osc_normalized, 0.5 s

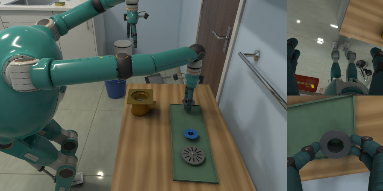R 708 -217 868, 0 0 -100, 39 92 0, 53, tips 0 -35 145, 12 34 147, -12 35 147. L 514 128 1048, 0 0 -100, 0 -100 0, 126, tips 0 75 145, 12 -74 147, -12 -74 147. Base. Camera 330 -944 1439, 18 80 -57, 98 -22 1

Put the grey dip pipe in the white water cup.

[-0.142, 0.039, 0.159, 0.000, 0.000, 0.000, 0.40, 0.000, 0.000, 0.000, 0.000, -0.009, -0.005, 0.000, 0.000, 0.000, 0.000, 0.000, 0.000, 0.000, 0.000, 0.000, -1.00, 0.000, 0.000, 0.000, 0.000, 0.000, 0.000, 0.000, 0.000, 0.000, 0.000, 0.000, 0.000]
